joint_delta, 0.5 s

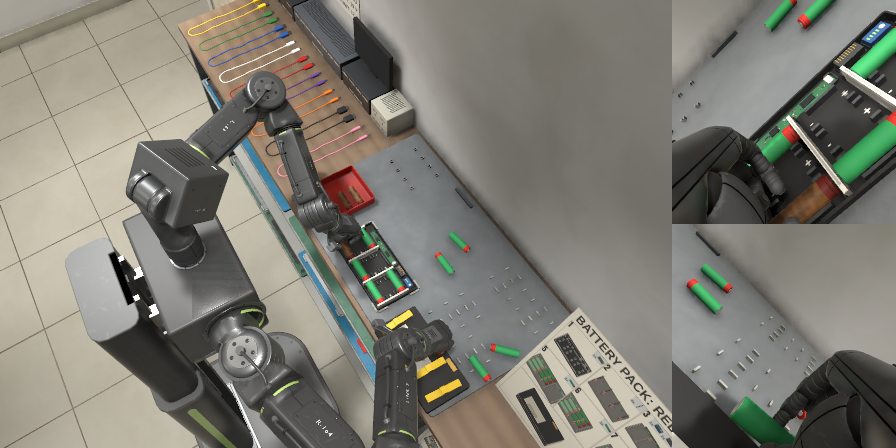R joints 101 80 -125 136 30 -51 73, 432 -269 102, 10 1 -99, 99 10 10, 6, tips 13 26 104, 13 52 105, 5 38 52, -9 35 47, -18 35 43. L joints 93 31 -122 126 47 -70 109, 395 74 42, -22 0 -98, -98 -1 22, 11, tips 14 -22 90, 14 -56 91, 5 -37 62, -8 -34 55, -18 -33 50. Torso joints 710. Base. Camera 103 -617 1370, 19 49 -85, 88 -47 -7

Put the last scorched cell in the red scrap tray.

R500500500500500500500494t501511497i502489496m500500500r500500500l500500500 L463492488473462511506501t500499500i500500500m500500500r500500500l500500500
